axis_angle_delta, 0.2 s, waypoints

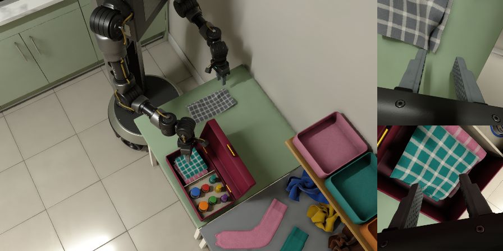R 504 -402 112, 20 -18 -96, 30 -93 23, 50. L 458 67 62, 26 -16 -95, -81 49 -31, 36. Base. Camera 714 -936 1753, -16 37 -91, 89 46 3

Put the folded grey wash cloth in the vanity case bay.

right position: 0.4 -0.2 0.1; rotation: 0.43 0.18 -0.89 8.5; gripper: 5.4
left position: 0.0 0.0 0.0
base: 0.0 0.0 0.0
